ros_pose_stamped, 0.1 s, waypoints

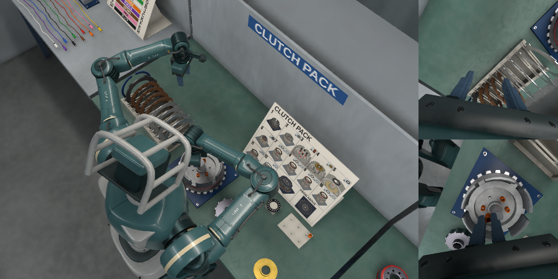R 278 108 998, 0 -1 -100, 64 77 -1, 12. L 439 430 1082, 0 0 -100, -83 -56 0, 58. Base. Camera -36 -442 2328, 27 40 -88, 82 -58 -1
right_pose: {position: {x: 0.2779, y: 0.1081, z: 0.9979}, orientation: {x: 0.339, y: 0.941, z: -0.006, w: 0.004}}
right_gripper: {position: 0.0121}
left_pose: {position: {x: 0.4386, y: 0.4297, z: 1.0821}, orientation: {x: -0.882, y: 0.471, z: -0.001, w: 0.001}}
left_gripper: {position: 0.0584}
base: {forward: 0.0000, left: 0.0000, turn_left: 0.000}

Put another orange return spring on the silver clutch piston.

right_pose: {position: {x: 0.2687, y: 0.1269, z: 0.9517}, orientation: {x: 0.351, y: 0.936, z: -0.002, w: 0.003}}
right_gripper: {position: 0.0086}
left_pose: {position: {x: 0.4390, y: 0.4293, z: 1.0822}, orientation: {x: -0.881, y: 0.473, z: 0.003, w: 0.000}}
base: {forward: -0.0002, left: -0.0004, turn_left: 0.000}
